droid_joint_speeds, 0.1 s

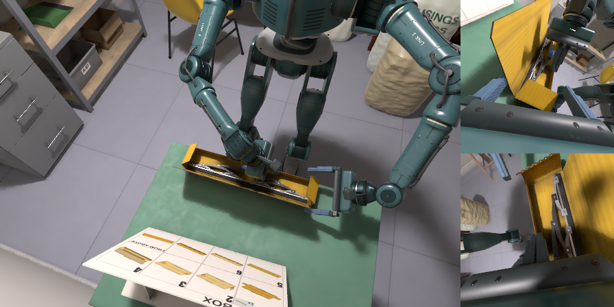R joints 59 6 -66 63 84 -78 -41, 483 75 29, -22 50 -84, 97 1 -25, 1. L joints 95 39 -143 66 -165 -60 73, 529 195 63, 2 -86 -50, -95 -17 26, 110. Torso joints 384. Base. Camera 906 110 871, -45 -20 -87, -34 94 -4

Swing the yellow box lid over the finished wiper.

[0.00, 0.00, 0.00, 0.00, 0.00, 0.00, 0.00, 1.00, -0.01, -0.06, -0.06, -0.09, 0.02, -0.09, -0.27, 0.00, 0.000, 0.000, 0.000, 0.00]
